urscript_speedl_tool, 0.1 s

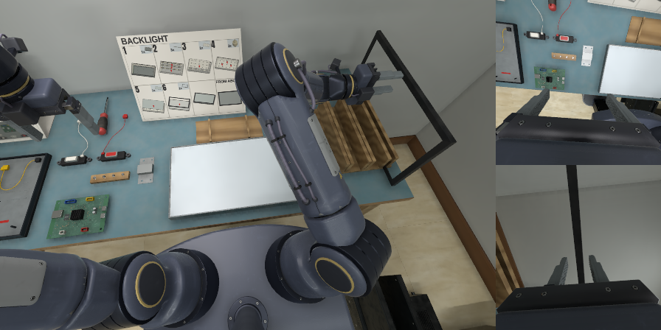R 414 463 516, 99 0 13, 0 -100 0, 40. L -396 402 296, 0 100 0, 99 0 15, 110. Base. Head -8 62. Camera 736, 0 88 47, 100 0 0

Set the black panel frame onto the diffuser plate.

speedl(in_tool([0.000, -0.006, 0.014, -0.03, -0.01, 0.07]), a=5) # right
rq_move(185) # right
speedl(in_tool([0.000, 0.000, 0.000, 0.00, 0.00, 0.00]), a=5) # left
rq_move(0) # left
set_base([0.000, 0.000, 0.00])
set_head([0.00, 0.00])
